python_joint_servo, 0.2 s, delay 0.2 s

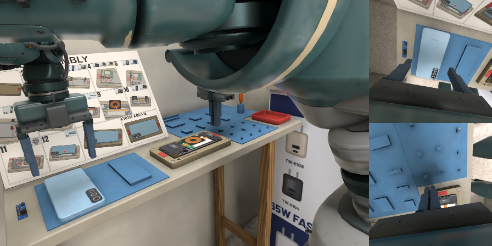R joints 76 32 -86 113 -102 91 -11, 388 -85 42, 0 0 -100, -100 -1 0, 3. L joints 86 79 -92 122 -94 86 43, 362 341 74, 0 0 -100, 1 -100 0, 92. Torso joints 380. Base. Camera -116 395 271, 77 -56 -31, -60 -80 -6
right.servo_j([1.333, 0.562, -1.509, 1.964, -1.782, 1.586, -0.191])
right.gripper.move(0.003)
left.servo_j([1.502, 1.376, -1.602, 2.125, -1.638, 1.495, 0.758])
left.gripper.move(0.092)
torso.move(0.380)
base.move(0.000, 0.000, 0.000)

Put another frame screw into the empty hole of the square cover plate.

right.servo_j([1.333, 0.447, -1.513, 1.936, -1.788, 1.603, -0.107])
right.gripper.move(0.000)
left.servo_j([1.502, 1.377, -1.603, 2.124, -1.638, 1.495, 0.757])
